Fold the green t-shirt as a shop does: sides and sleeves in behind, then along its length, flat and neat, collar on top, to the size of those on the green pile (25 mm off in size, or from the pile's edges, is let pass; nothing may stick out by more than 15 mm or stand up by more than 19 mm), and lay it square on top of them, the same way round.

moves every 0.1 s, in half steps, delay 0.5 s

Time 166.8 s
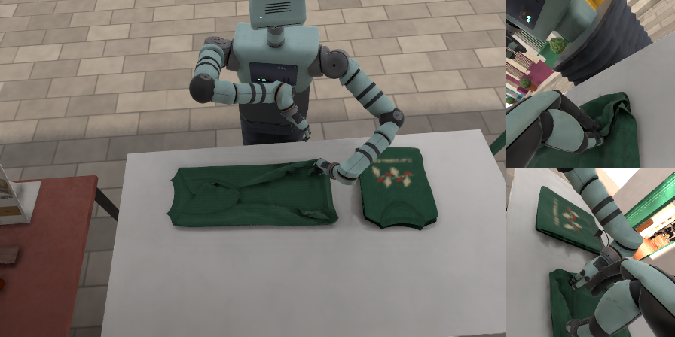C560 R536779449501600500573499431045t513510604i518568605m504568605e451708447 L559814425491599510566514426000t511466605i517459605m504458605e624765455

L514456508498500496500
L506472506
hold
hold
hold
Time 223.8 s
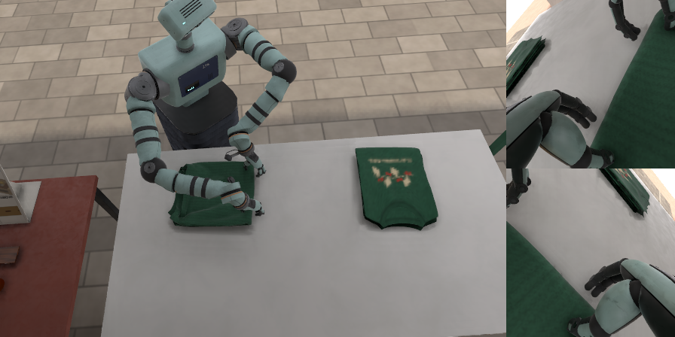C560 R485813381479598501598521495042t513512604i518567605m503567605e402759401 L487813426479598501411481542042t512488604i518434605m503433605e519728483

hold
R500498502t500499500 L500498502
R498500502 L500500502
R498502502 L500502502
R498502502 L500502504
hold
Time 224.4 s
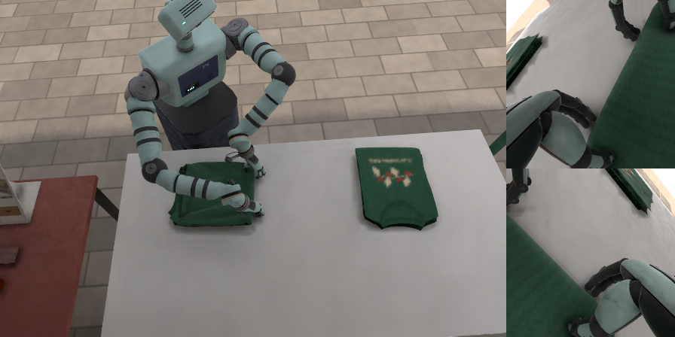C560 R485817381479598501598521495042t513512604i518567605m503567605e402761401 L487816426479598501411481542042t512488604i518434605m503433605e519730482

R498502502 L498500502
hold
Lt500501500m500500501
L500500502
hold
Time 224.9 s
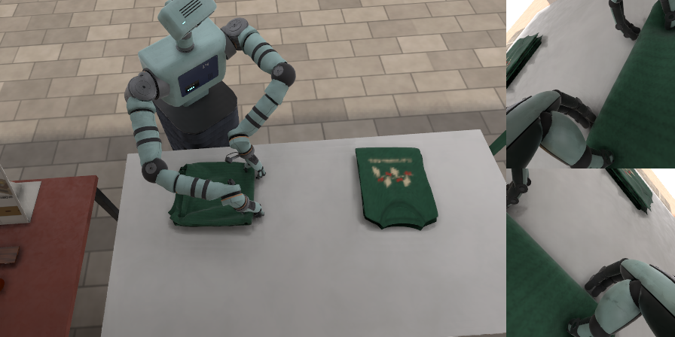C560 R485817381479598501598521495043t513512604i518567605m503567605e402761402 L487817426479598501411481542042t513488604i518434605m503433605e519731482

Rt500501500i500499500m500499500 Lt500499500i500501500m500501501
Rt500505500i500495500m500495500 L498500502t500495500i500505500m500504500
R496502502 L496500502m500505500
R494504502t500505500m500495500 L496502504t500495500i500505500
R494502502t500504500i500495500m500495500 L496500504t500496500i500504500m500504500
R494502502t500504500m500495500 L496500504t500496500i500504500m500504500
Rt500504500i500496500m500495500 L496500502t500496500i500504500m500504500
R496502502t500504500i500496500m500495500 L496500502t500496500i500504500m500504500
R494502502t500505500i500496500m500495500 L496500504t500495500i500504500m500504501
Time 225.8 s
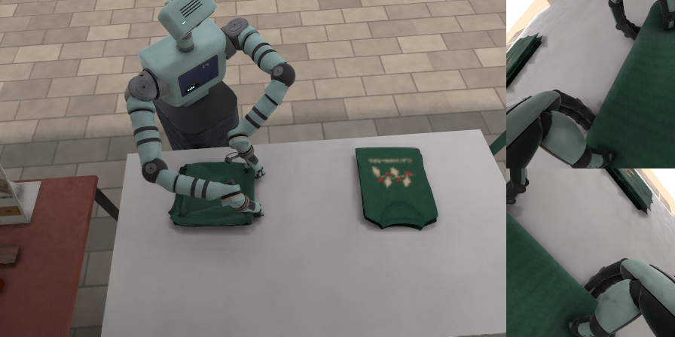C560 R485817381479598501598521495036t513514604i518563605m503563605e402761402 L487817426480598501411481542035t513485604i518438605m503437605e519731482

Rt500505500i500496500m500495500 L496500504t500495500i500504500m500504501
R496502502t500505500i500496500m500495500 Lt500495500i500504500m500504500
R496502502t500506500i500496500m500495500 L496502504t500494500i500505500m500505500
R496502504t500506500i500496500m500495500 L496502504t500493500i500505500m500506500
R496502504t500507500i500496501m500495500 L496502504i499506500
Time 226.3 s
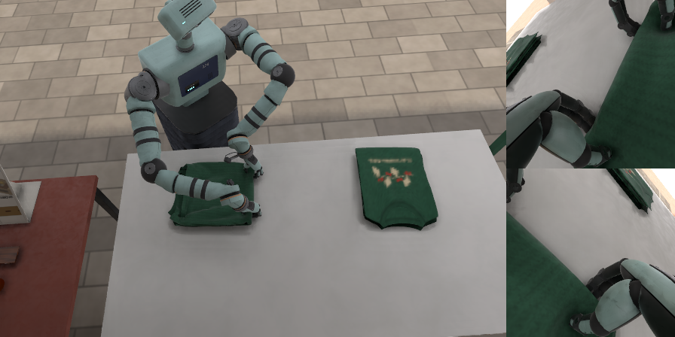C560 R484817381479598501598521495027t513518605i518558605m503556605e401762401 L486818426479598501411481542027t512482605i518443605m503443605e518731482

R496502502t500508499i500496500m500494499 L496502504t500498500i499506500m500506500
R496502502t501503499i500495500m500494499 Lt500499499i500507499m500506499
R494504502i500493499m500493499 L496502504i500508499m500507499
Rt501502499m500498499 Li500508499m500507499
R494502500i500493499 L494502504m500506500
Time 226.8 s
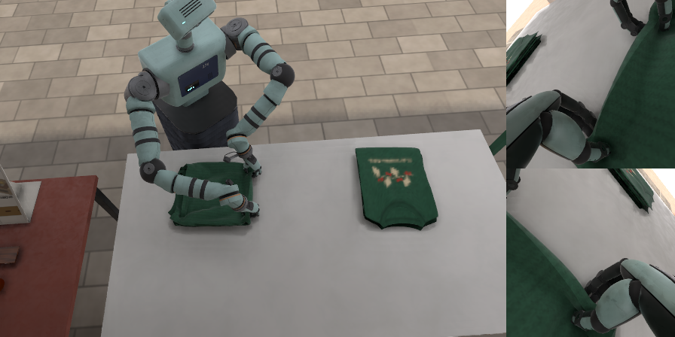C560 R483818381479598501598521495018t512521605i518552605m503550606e400762401 L485818427479598501411481542018t513479605i518447606m503449606e518731482

Ri500493499 L494502504i500507499m500506500
R494502502 L494502504i500507498m500505499
Rt500506499i499497499m500498499
Rt501511498i499495498m501496499 Lt500492498i499504498
R498500502t501515497i499492497m501495498 Lt500487498i499506498m501504498
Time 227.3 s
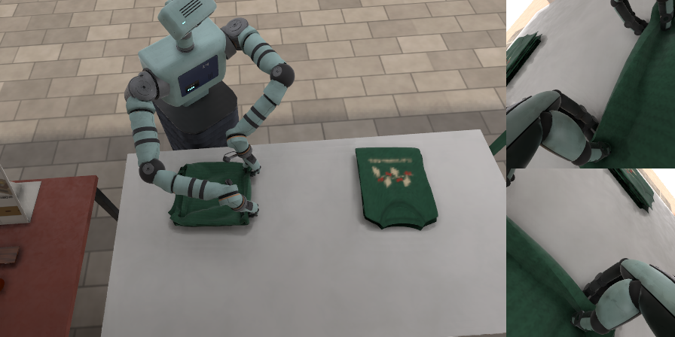C560 R482818381479598501598521495015t512520605i518548606m503547606e399762401 L485818427479598501411481542012t514479605i518454606m503456606e518731481

Lt500485496i499507497
R498502500t501514497m500495498 Lt500486497
Ri499492497 Lt500486497i499508497m500505498
Lt500487497
Rt501511497 Lm500505497
Rm500495498 Lt500486497i498508497m501506497
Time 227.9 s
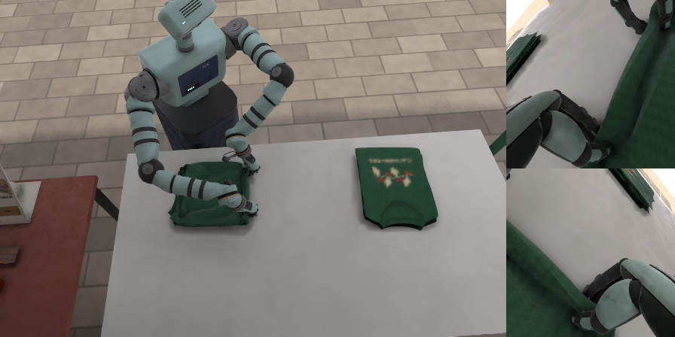C560 R482818381479598501598521495012t513522605i518546606m504547606e399762401 L484818427479598501411481542008t514480605i518457605m503460606e518731481

Li498508497
hold
Ri499492497
Li500508497
hold
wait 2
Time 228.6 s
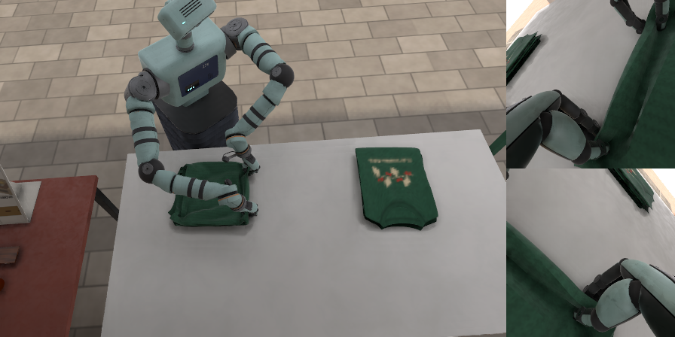C560 R482818381479598501598521495007t513526604i518544606m503545605e399762401 L484818427479598501411481542005t513477605i517459605m503460606e518731481

Lt500485496
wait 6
R496498502498500498500 L498500504
R494494502498500496500t501517494i498488495m501494497 L498494504500498498500t501479494i498512495m501508496
R494486500500500496500t502524491i498484493m501491496 L496486504500498496500t502472490i497516492m501510495
R494476502500500496500t502524490i498484492 L494478504500500494500t502472489i497517491m501510494
R492466502500500494500 L492466504500500492500
R492458502500500492500i499483492m500492496 L492458504500500492500t502472489
R490452502500500490500t503523491 L490452504500500492500
R490448502500500490500 L490448504500500490500
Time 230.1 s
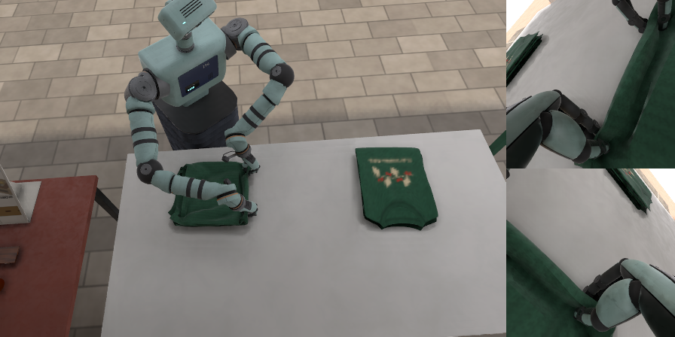C560 R481817381480598500598520495004t513527604i518543605m504545605e398762401 L484817427480598501411481541003t514476605i518460605m504460606e517731481

R490444502500500490500t502524491m500491496 L490446504500500488500
R490440502500500488500t502524490i498482491 L490442504500500488500i497518491
R488438500500500488500 L490440504500502488500
R488436500500500488500t502525490m501490495 L488438504500500488500
R488434502500500488500 L488436504500500488500
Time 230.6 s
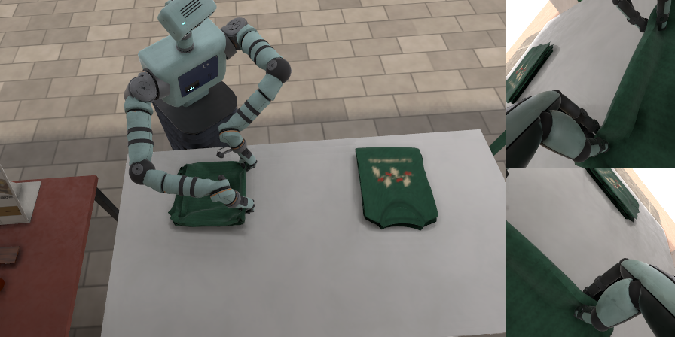C560 R480807381487599500599513495003t513528604i518543606m504544605e392758399 L482807427487599500410488541002t514475605i518460605m504460606e514723480

R488434502500500488500 L490436504500500488500
R490434502500500490500 L490436504500500490500
R490434502500500492500 L490438504500500492500
R490434502500500494500 L490438504
R492438502 L490442504500500496500
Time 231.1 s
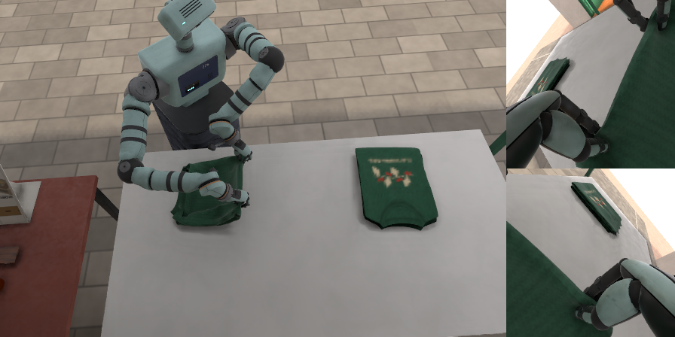C560 R477791381498600500600502495003t513528604i517543606m504544606e384753397 L479791428498600500409498541002t513475605i518460605m504460606e508710480

R494462502 L496464504
R498484502
hold
L500498502
hold
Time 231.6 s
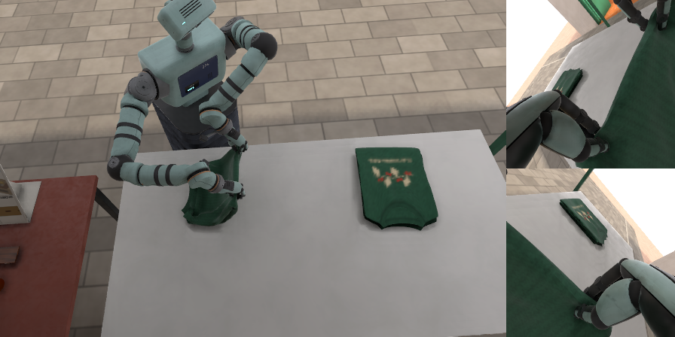C560 R474775381506600499600494495003t513528604i517543606m506544606e379746397 L477774428505600499409505541002t513475605i518460605m504460606e501698483

R500496502500500498500
hold
hold
hold
R494470504 L494472504e500494504
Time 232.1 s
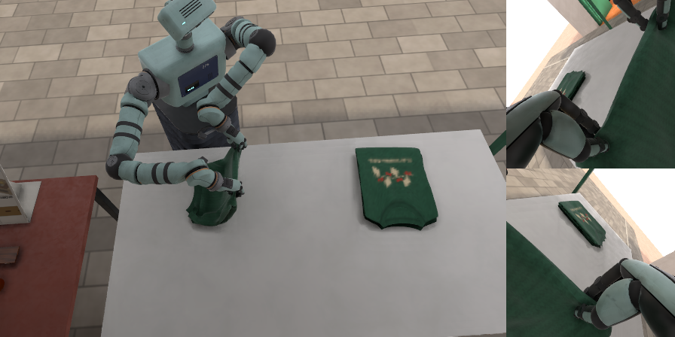C560 R474772381506600499600494495003t513528604i517543606m506544606e378744396 L476772428506600500409506542002t513475605i518460605m504460606e500695484

R488442504500500498500 L486444504500500498500e496480512
R484434504500500496500 L484436506e486474512
R484436504500500496500 L484440506500500496500
R484438504500500496500 L484442504
R484438502500500496500 L484442502500502496500
R484438502500500496500 L484440504500502496500
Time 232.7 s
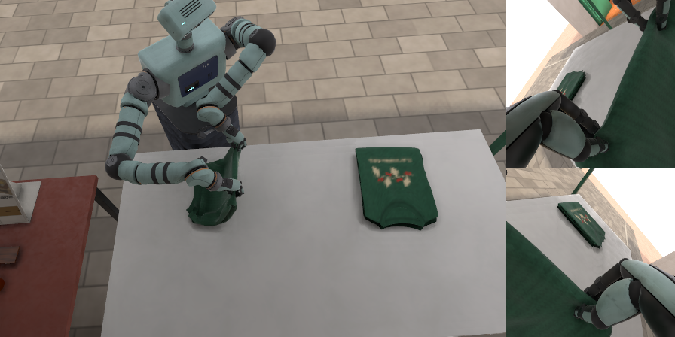C560 R474770381507600500600493495003t513528604i517543606m506544606e378743396 L476769428506600500409506542002t513475605i518460605m504460606e500694485

R482438502 L486440506500502496500
R482440504500502496500 L488442504500502496500
R482442504500504496500 L488446504500504496500
R482444502500506496500 L490448504500506498500
R480446502500508498500 L492450504500506498500e500492508
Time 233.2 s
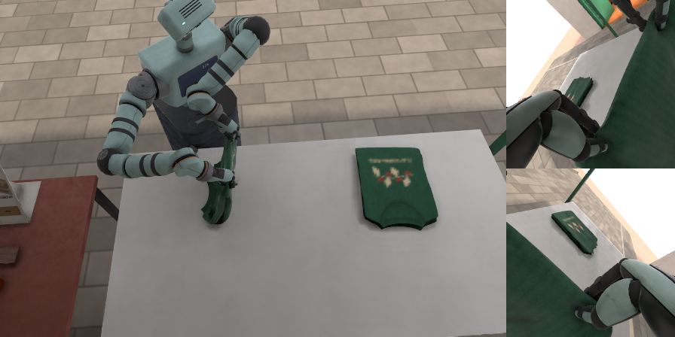C560 R469754381510599500599490495003t513528604i517543606m506544606e374735396 L471753428509600499410509542002t513475605i518460605m504460606e495686489

R480448504498508498500 L494452504500508498500
R482452504498508498500 L496454504500508498500
R482454504500510500500 L496456504498508498500
R480456504500510500500 L496458504498510500500
R482460504500508500500 L498464504500510500500
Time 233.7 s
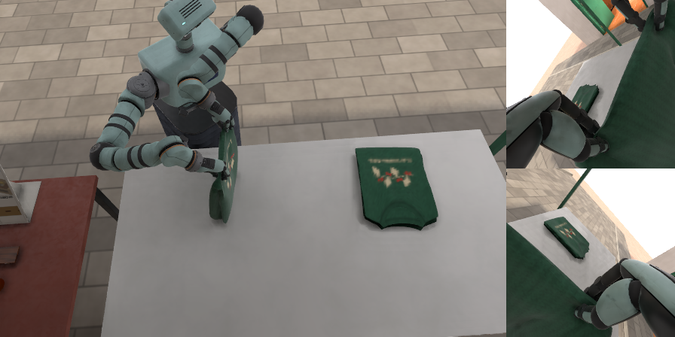C560 R464739382514599499599486492003t513528604i517543606m506544606e371728398 L468739428513599499411511545002t514475605i518460605m504460606e490679493

R486466504500508500500 L500468504500508500500
R488472504500508500500 L500474504500508500500
R490478504500506500500 L500480504500506500500
R494486504 L500488504
L500494504
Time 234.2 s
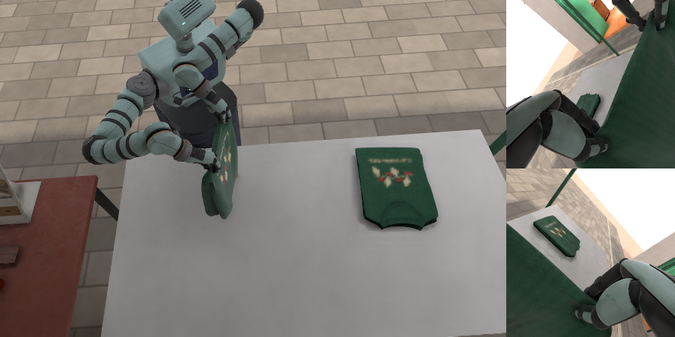C560 R459727382514599498598485484003t513528604i517543606m506544606e368722399 L467727428514599498415513552002t514475605i518460605m504460606e491676497

hold
hold
L502498504
hold
hold
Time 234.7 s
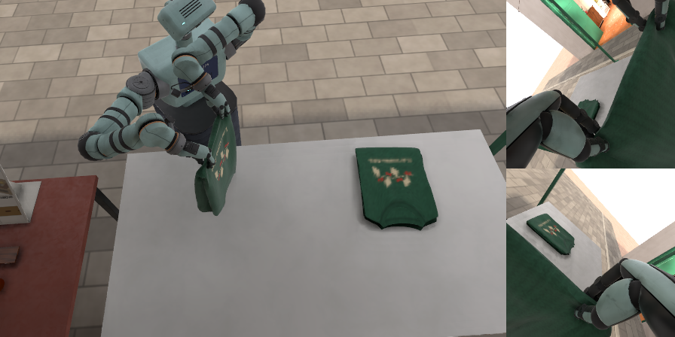C560 R456721382514599497597486478002t513528604i517543606m506544606e366719400 L466721428513599497419513557002t514475605i518460605m504461606e492675498

hold
hold
L500498504
hold
hold
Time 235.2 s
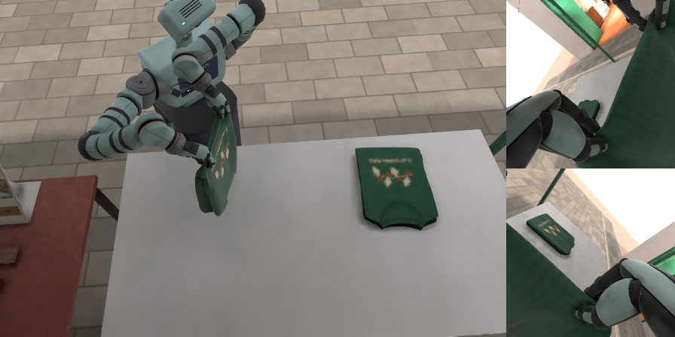C560 R456721382514599497597486478002t513528604i517543606m506544606e366719400 L466721428513599497419513557002t514475605i518460605m504461606e492675498

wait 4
R502494514500506502500 L512496514500506500500
R504494526500512504500 L522496524500512502500
R509492536500516504500 L532494532500516502500
R511492542500518504500 L537494535500518504500e566512523
R511494546500520504500 L541494537502518504500e572518527
R511494548500520504500 L543494537502520504500
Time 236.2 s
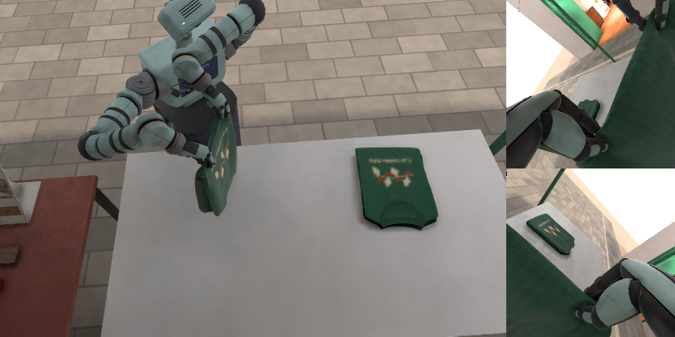C560 R456721383514599497596486478002t513528604i517543606m506544606e366719400 L467721428513599497419513557002t514475605i518460605m504461606e492675498

R509494552502522504500 L543494537502522504500
R511492556502524504500 L545494539502522504500
R513492560502524504500 L547494541504524504500
R515492562502524506500 L549494541504524504500
R515494560504524506500 L549494539504524504500
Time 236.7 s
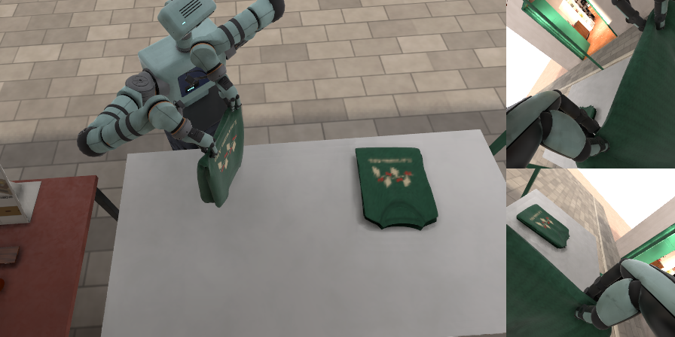C560 R459720392510599496592489462002t512528604i517542605m506544606e368714401 L476721436510599496429510570002t514475605i518460605m504461606e508677505

R513492558504524504500 L547494537504522504500
R513494558502522504500 L542494533504522504500
R511494556502520504500 L538494531504522504500
R511494552502520504500 L534494530504520504500e534538534
R511494548502518502500 L532494528504518502500
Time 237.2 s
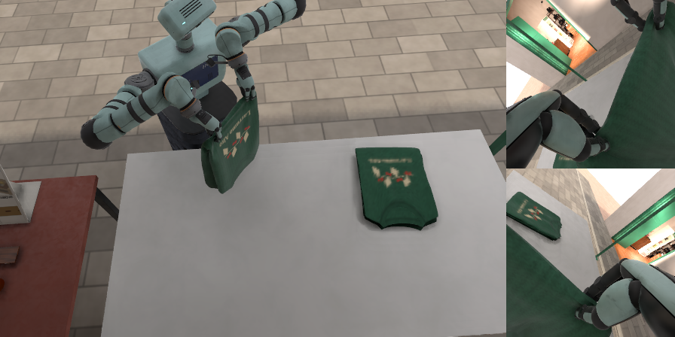C560 R462719407504600496582494442002t512528604i517542605m506544606e374706403 L489720446505600496446506584002t515475605i518460605m504461606e527684517

R509494542502516502500 L528496522502514502500
R506494534502514502500 L520496518502512502500
R502496520 L510496512
hold
hold
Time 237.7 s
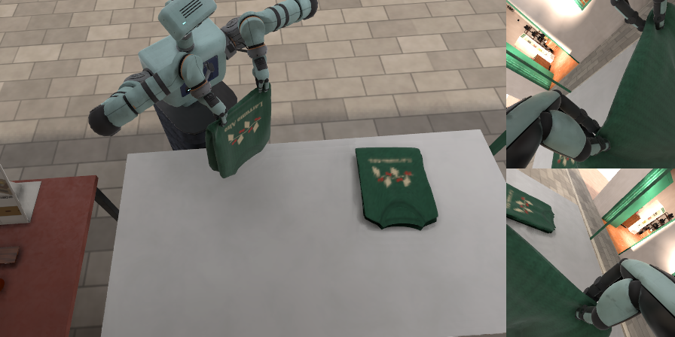C560 R466719421501600498568498427002t511528604i517542605m506544606e384695407 L500719454501600499464502593002t515475605i518460605m504461606e539694529

hold
hold
hold
hold
L498496502
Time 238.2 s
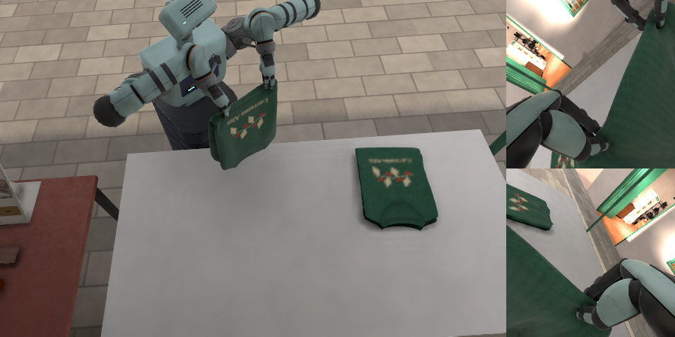C560 R468718427500600499563499422002t511528604i517542605m506544606e389690410 L504719457500600500471500596002t515475605i518460605m504461606e542698534

hold
hold
hold
hold
hold
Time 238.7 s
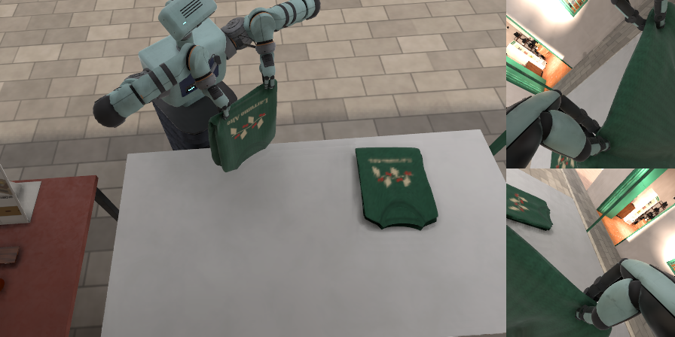C560 R468718427500600499563499422002t511528604i517542605m506544606e389690410 L504719457500600500471500596002t515475605i518460605m504461606e542698534

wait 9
B500502499
B501505498
B502510495
B503516493
B504521491
B506526488
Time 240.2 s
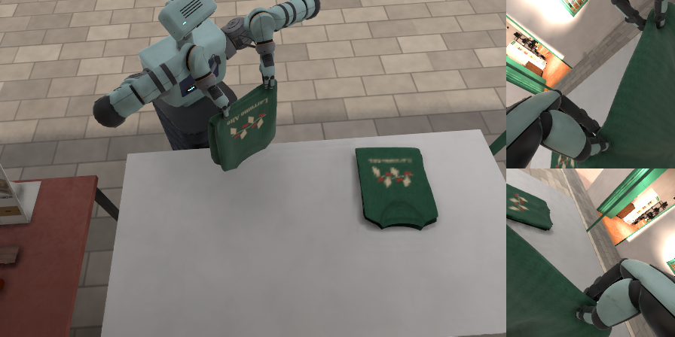C560 R468718427500600499563499422002t511528604i517542605m506544606e389690410 L504719457500600500471500596002t515475605i518460605m504461606e542697534

B507531486
B507535484
B508539482
B510543480
B511548478
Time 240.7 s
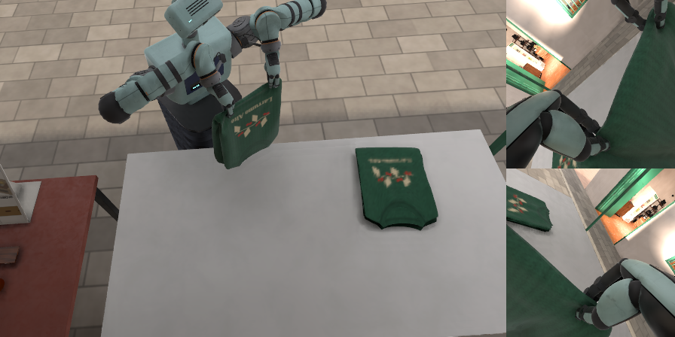C560 R472718430500600499561499420002t511528604i517541605m506544606e392690414 L509719458500600500473500596002t515475605i518460605m504461606e549698535

B511552477
B512555475
B513558474
B513560472
B514563471
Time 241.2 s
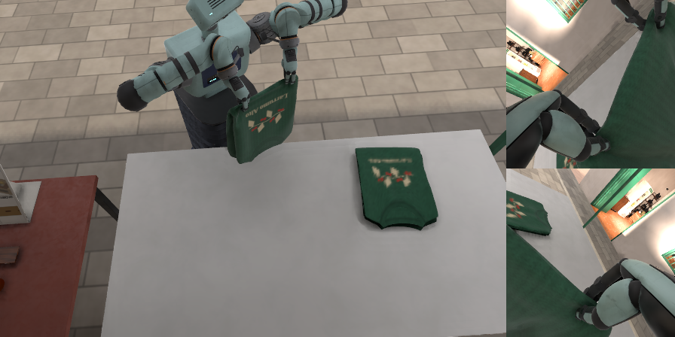C560 R485718436500600499555499417002t511528604i517541605m506544606e404690425 L524719462500600500480500598002t515475605i518460605m504461606e567697535

B515566470
B515568469
B516569469
B516570468
B516571467
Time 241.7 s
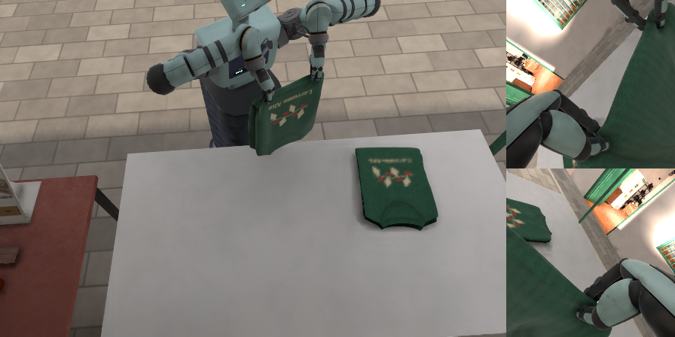C560 R506718443500600499546499411002t510528604i517541605m506544606e423690441 L547719465500600500490500599002t515475605i518460605m504461606e596698534

B516572467
B517572468
B517571468
B516571467
B516570468
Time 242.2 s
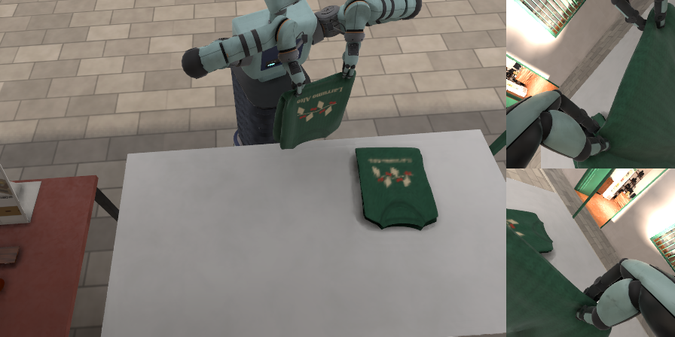C560 R531718450500600499535499406002t510528604i517541605m506544606e448690457 L574719467500600500502500600001t516475605i518460605m504461606e631698529

B516569469
B515567469
B514565470
B514563471
B514560473
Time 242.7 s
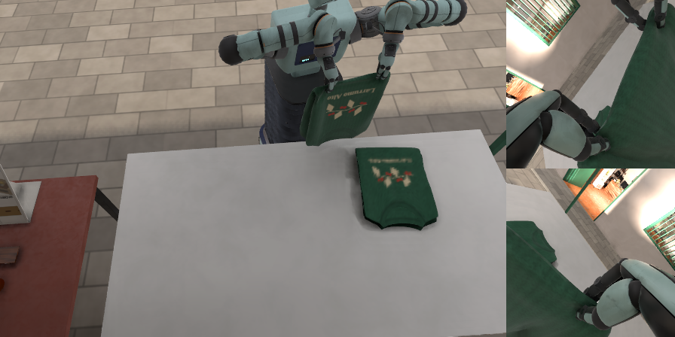C560 R558718453500600499523500403002t510528604i517541605m506544606e476690470 L603719464500600500515500599001t516475605i518460605m504462606e667698519

B513557474
B512554475
B511550477
B510546479
B509543481
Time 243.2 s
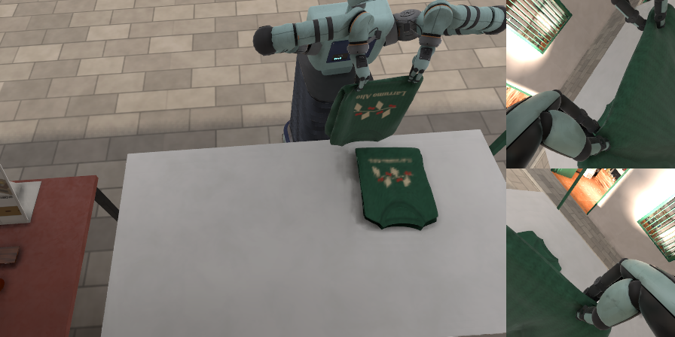C560 R583718453499600499512499401002t510528604i517541605m506544606e504690480 L629719459500600500526500597001t516475605i518460605m504462605e699698506

B508539482
B507534484
B506529487
B505525489
B504520491
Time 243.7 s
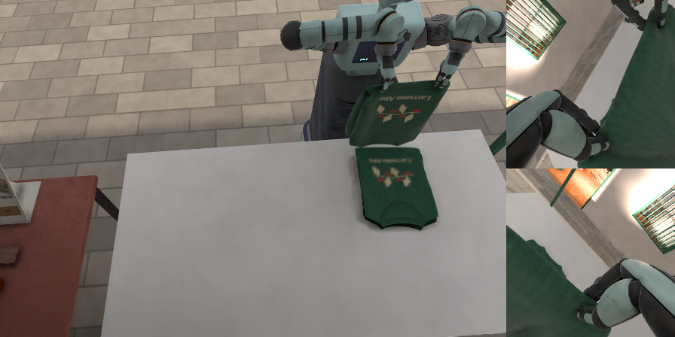C560 R602718451499600499503500400002t510528604i517541605m506544606e526690485 L648719453500600500534500594001t516475605i518459605m504462605e723697493

B503514493
B502509496
B501505498
hold
hold
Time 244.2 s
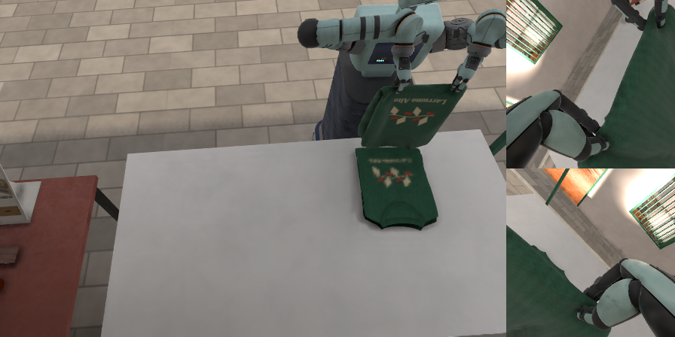C560 R613718449499600500498500400002t509528604i517541605m506544606e540690487 L659719448500600500539500592001t516475605i518459605m504462605e738697484

hold
hold
hold
hold
hold
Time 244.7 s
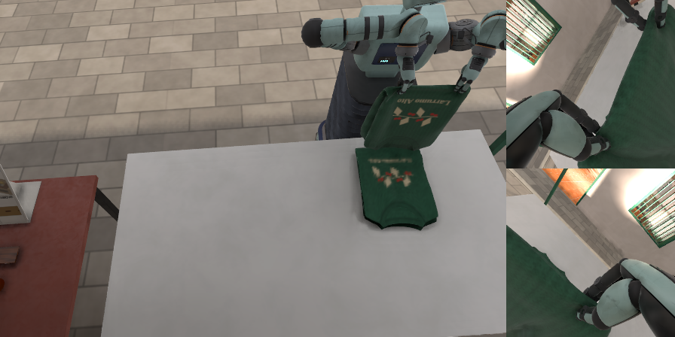C560 R615718448499600500497500400002t509528604i517541605m506544606e544690487 L661719447500600500540500592001t516475605i518459605m504462605e741697481

hold
hold
hold
hold
hold
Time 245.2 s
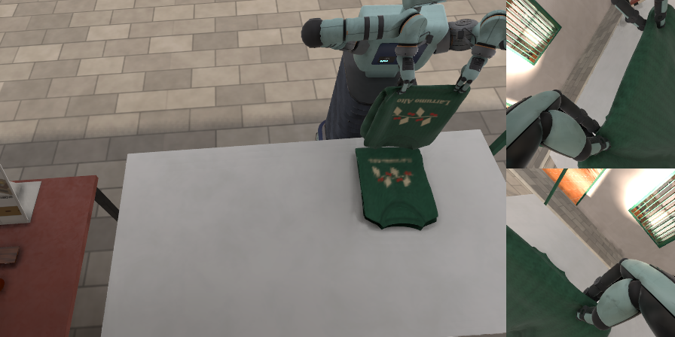C560 R615718448499600500497500400002t509528604i517541605m506544606e544690487 L661719447500600500540500592001t516474605i518459605m504462605e741697481

R500498500 L500496500
R498498488498500500500 L500496488498500500500
R498498474494500500500 L498496474494500500500
R497498464492500500500 L495498464492500500500
R495498458492500500500 L497498458492500500500
R495498454492500500500i499483492 L497496454492500500500
R495498450492500500500 L495496450492498500500
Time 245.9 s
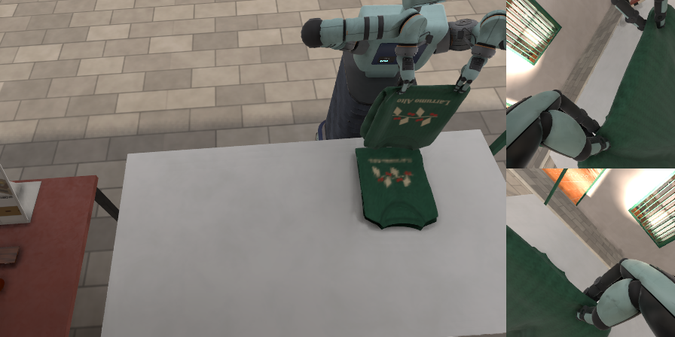C560 R615718448500600499497499400002t509528604i517541605m506544606e544690487 L661719447500600500540500592001t516474605i518459605m504462605e741698481

R495496446490500500500 L495498446490498500500
R495496444488500500500t506526489m498489494 L497498444488500500500
R495498440488498500500 L497496440488500500500
R495498438488498500500 L495498436488500500500
R495498436486500500500 L495498434486498500500
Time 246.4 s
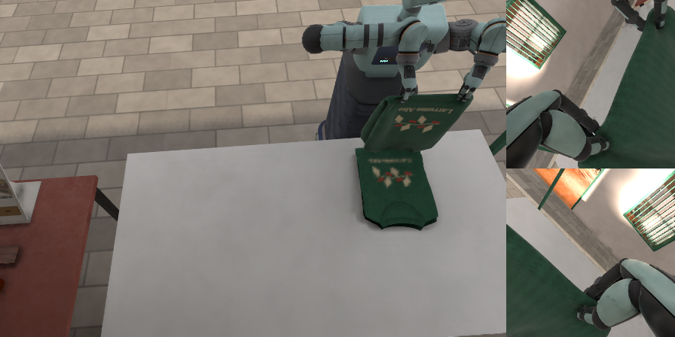C560 R614719438499600494497494400002t509528604i517541605m506544606e545693484 L661719436499600494541506591001t516474605i518459605m504462605e739700477

R495498434486500500500i498483491 L495498434486498500500
R495498432486500500500 L495498434486500500500
R495498430486500500500 L497498432486500500500
R495498430486500500500 L497496430486500500500
R493498432486500500500t506527489m501488494 L495496430486498500500
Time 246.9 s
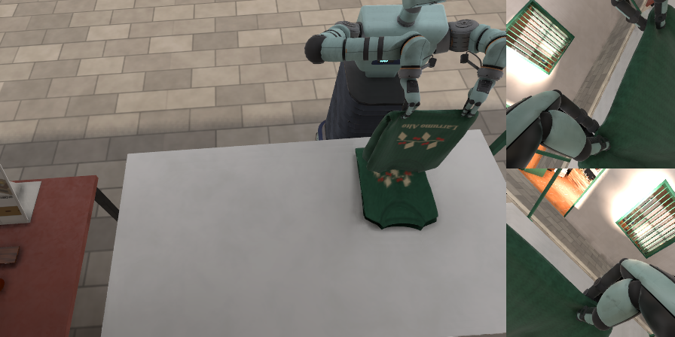C560 R613718421499599485497485401002t509528604i517540605m503544606e547699478 L659718420499599485540514590001t516474605i518459605m504462605e734705472

R493500432486500500500 L495498432486498500500
R495498434486500500500 L495498434486500500500
R495498436486500500500t506527489 L495498436486500500500
R495496436486498500500 L495498438486498500500
R495498438486498500500 L495496440486498500500
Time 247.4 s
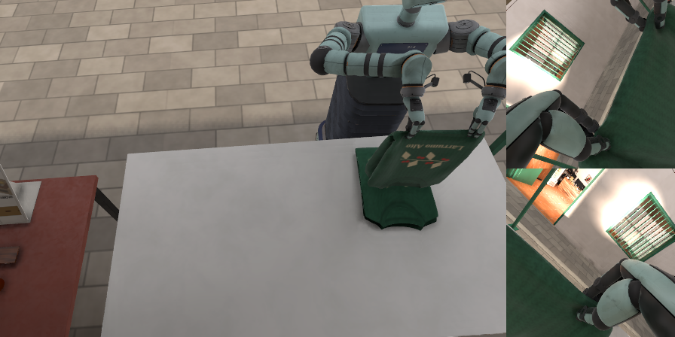C560 R612718401499597474497474403002t509528604i518540605m503544606e552706472 L658719400499597475540523588001t516474605i518459605m504462605e728710466

R495500442486500500500 L495498442486500500500
R495502446488500500500 L495502444488500500500
R495504450490500500500 L497504448488500500500
R495506452490500500500 L497506454488498500500
R495508458490500500500 L497508458490498500500
